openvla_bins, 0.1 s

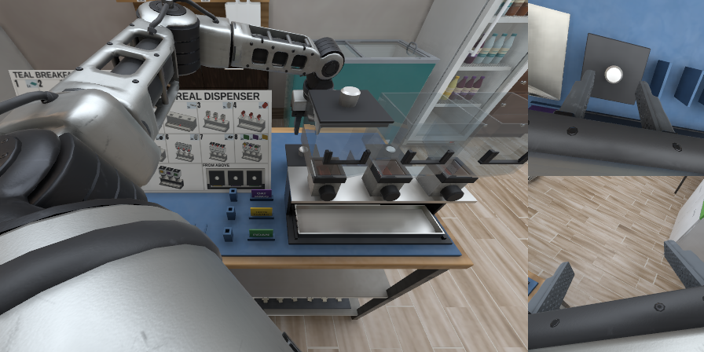R 516 83 -12, 80 16 58, 52 31 -80, 110. L 127 -137 594, 0 49 87, 100 -1 0, 51. Base. Head 45 46. Camera 511, 0 -70 -72

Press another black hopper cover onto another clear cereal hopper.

128 128 128 128 128 128 255 128 129 129 128 128 128 117 128 128 128 128 128
